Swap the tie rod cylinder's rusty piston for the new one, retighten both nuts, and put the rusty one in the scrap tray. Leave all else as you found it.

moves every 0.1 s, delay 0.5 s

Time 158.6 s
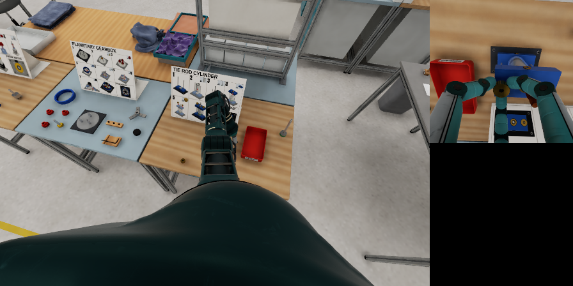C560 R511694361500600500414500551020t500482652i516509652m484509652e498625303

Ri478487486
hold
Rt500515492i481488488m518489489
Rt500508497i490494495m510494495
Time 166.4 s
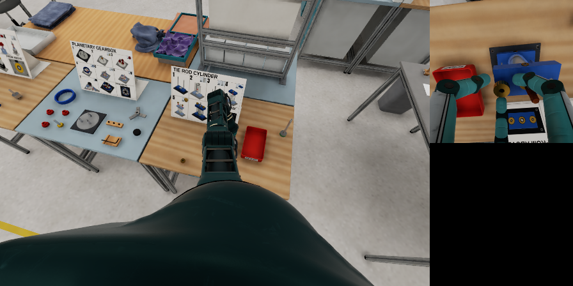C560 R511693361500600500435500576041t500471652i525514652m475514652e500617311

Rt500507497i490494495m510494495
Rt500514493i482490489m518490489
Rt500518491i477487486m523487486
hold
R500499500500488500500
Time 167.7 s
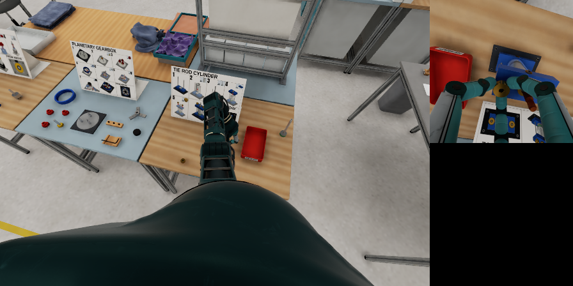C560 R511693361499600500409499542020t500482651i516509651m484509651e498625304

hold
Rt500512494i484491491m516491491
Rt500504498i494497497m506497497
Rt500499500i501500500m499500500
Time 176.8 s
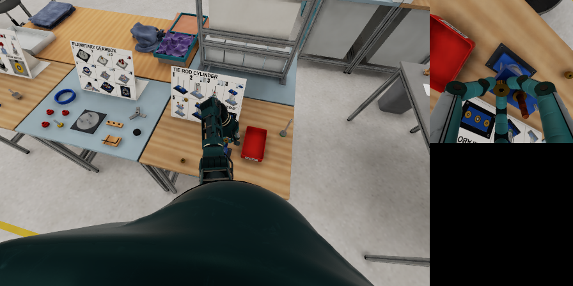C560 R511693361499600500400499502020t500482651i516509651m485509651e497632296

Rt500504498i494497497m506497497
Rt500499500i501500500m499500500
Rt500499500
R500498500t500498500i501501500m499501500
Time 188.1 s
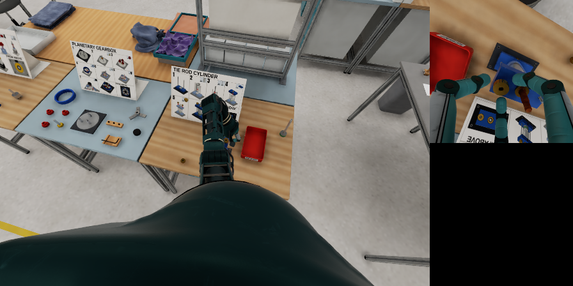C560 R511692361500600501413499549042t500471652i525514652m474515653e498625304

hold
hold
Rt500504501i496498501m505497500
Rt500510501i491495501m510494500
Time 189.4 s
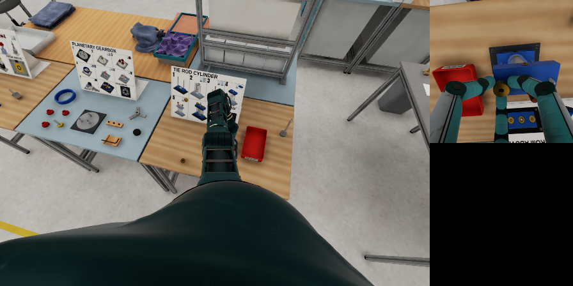C560 R511693361500600501435500576022t500481652i517510652m483510652e500618311

R500497500501445500500
R500497500501457499500
R500497500501479499500
hold
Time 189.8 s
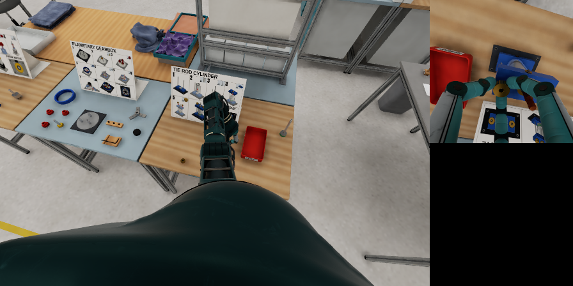C560 R511693361499600500409499542020t500482652i516509652m484509652e498626303

hold
Rt500514493i483490490m517490490
Rt500505498i494496497m506496497
Rt500499500i501500500m499500500
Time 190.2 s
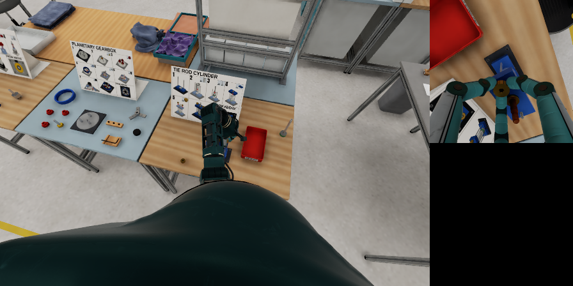C560 R511693361500600499406500465019t500482652i516509652m484509652e498637289

Rt500499500
Rt500498500i501501500m499501500
Rt500498499i501501499m498501499
Rt500494500i504502500m495503500
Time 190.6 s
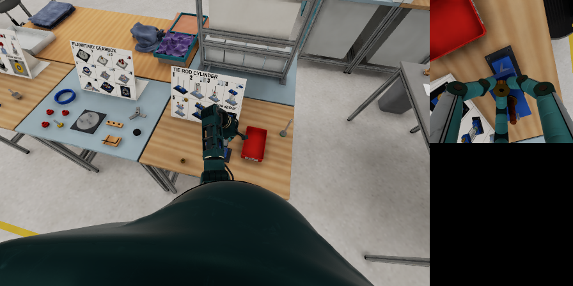C560 R511693361500600500407500463020t500482652i516509652m484509652e498637288

Rt500492500i507504500m493504500
hold
Rt500496500
Rm498501500
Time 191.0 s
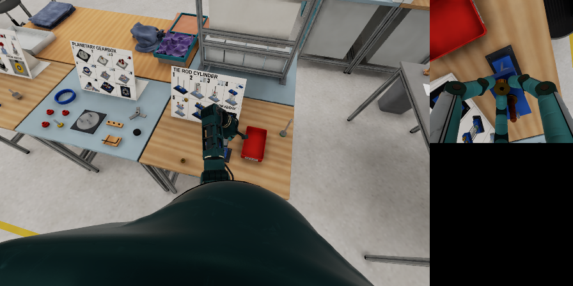C560 R511692362500600500407500463025t500480652i518511652m482510652e498637289

hold
R500500499500501500500
R500500500500508500500
R500499500500517500500
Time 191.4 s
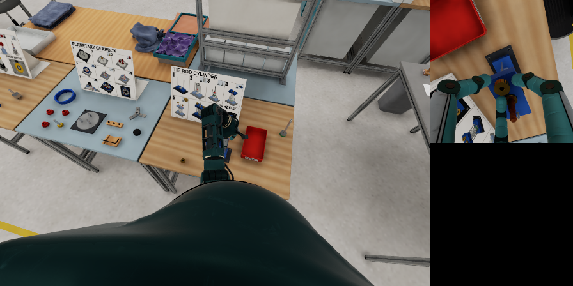C560 R511692361500600500407500463039t500472652i524514652m476514652e498637289

R500499501500528500500
R500500501500537500500
R500500501500541500500
R500500500500542500500
R500499500499543500500
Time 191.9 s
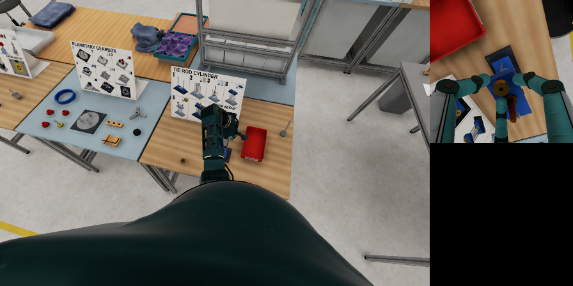C560 R511692361500600500405500468042t500471652i525515652m475514652e498636290

R501499500499541500500
R501501500500532500500
R500503500500522500500
R500501500500512501500
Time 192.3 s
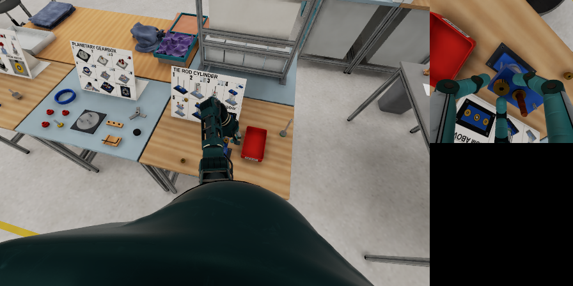C560 R511692361500600501402500518042t500471652i525515652m475514652e497630299

hold
R500500500
hold
Rt500502500i498499500m502499500
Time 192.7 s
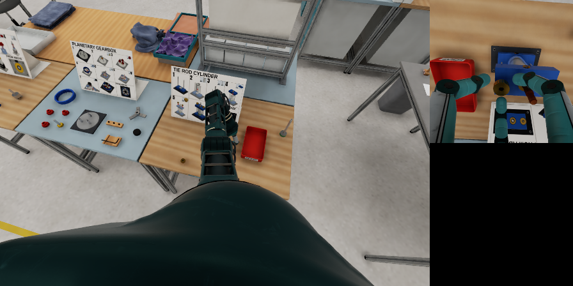C560 R511693361501600500430500572042t500471652i525515652m475514652e500618311

Rt500507500i493496500m507496500
Rt500511500i490494500m510494500
Rt500511500i490494500m509495500
Rt500504498i493496497m506497497
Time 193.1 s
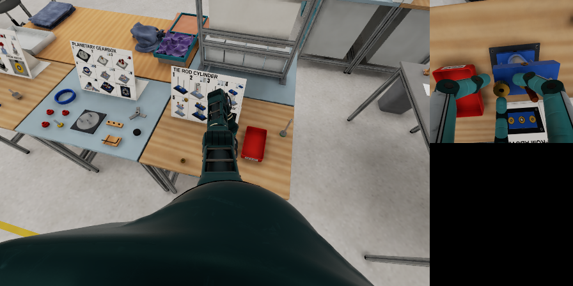C560 R511693361500600500436500576042t500471652i525515652m475514652e500617312

Rt500510495i486492492m513492493
Rt500517491i478487486m521488487
Rt500518491i478487486m522487486
R500499500500496500500
R500499500500477500500m521488487
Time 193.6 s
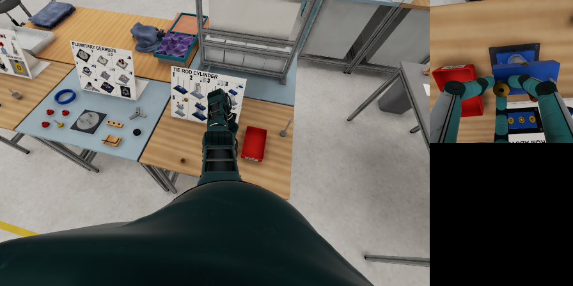C560 R511693361500600500435500576023t500480653i517510653m483510653e500617311

R500498500500457500500
R500498500501447500500
R500498500501445500500
R500497500501445499500
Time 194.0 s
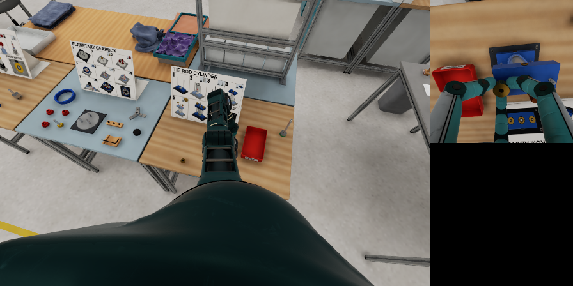C560 R511693361500600500435500576020t500482651i516509652m484509651e500617311

R500497500501449499500
R500497500501468499500
R501497500500488500500
R500497500500498500500
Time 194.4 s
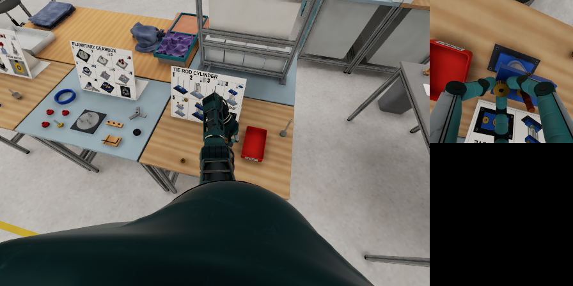C560 R511693361499600500403499522020t500482651i516509652m485509651e498631298

hold
Rt500512494i484490490m516490491
Rt500504498i494496497m506497497
Rt500499500i501500500m499500500
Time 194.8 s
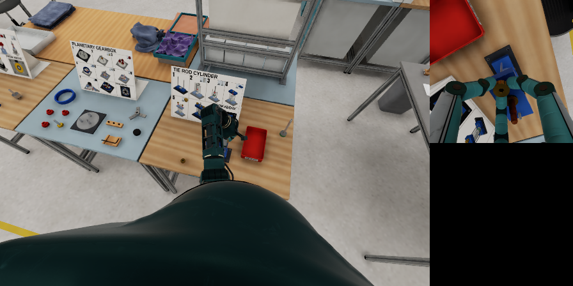C560 R511693361500600500406500465020t500482651i516509652m484509651e498637289

Rt500499500
Rt500498500i501501500m499501500
Rt500498500i501501500m498501500
Rt500494500i505503499m495503500
Rt500493500i507504499m493504500
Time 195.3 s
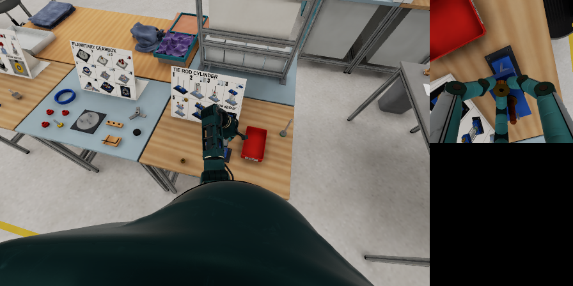C560 R511693361500600500407500464021t500481651i516509652m484509652e498637289

Ri506503500
Rt500496501
R500500499500501500500
R500500499500508500500
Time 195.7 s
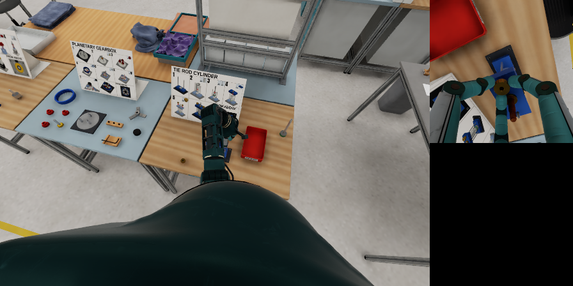C560 R511692362500600500407500464026t500479652i519511652m482510652e498637289

R500500500500516500500
R500500501500528500500
R500500501500538500500m499500501
R500499501500542500500
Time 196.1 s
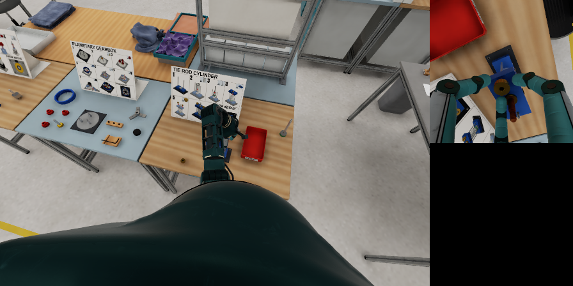C560 R511692361500600500407500464040t500472652i525514652m476514652e498637289

R500499500500542500500
R500500500499542500500
R501500500499541500500
R501501500500532500500
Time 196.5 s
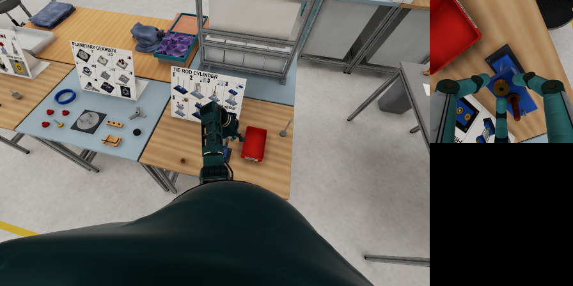C560 R511692361500600500401500487041t500471653i525514652m475514652e498634293

R500502500500522500500
R500501500500512501500
hold
R500500500500500500500
